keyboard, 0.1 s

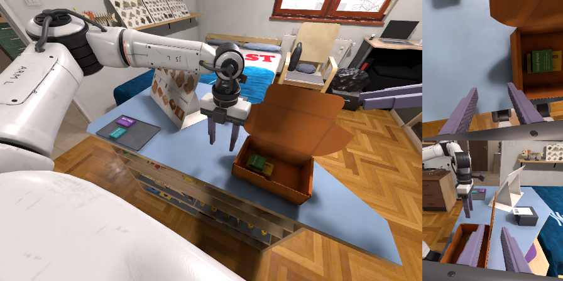R 384 187 316, -83 41 39, 47 11 88, 34. L 38 365 337, 1 100 1, 90 0 -44, 61. Base. Head 28 46. Camera 471, 0 72 69, 100 0 0

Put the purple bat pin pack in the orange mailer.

L> a24 r1 w9 q3
